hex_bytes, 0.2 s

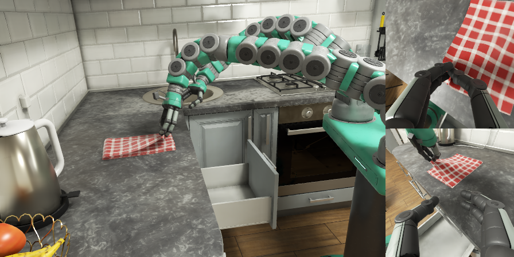R -53 383 1298, -49 47 -74, -83 0 56, 40, tips 0 -29 146, 12 28 147, -12 28 147. L -132 405 1047, -31 85 -43, -52 23 82, 0, tips 0 4 147, 12 -1 147, -12 -6 148. Camera 1324, -2 36 93, 100 6 0

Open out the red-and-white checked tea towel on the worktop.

800800800800800800B898008258008007F17FA8007F17FA81E7FE7647F4855846FFF800800800800800800800800800
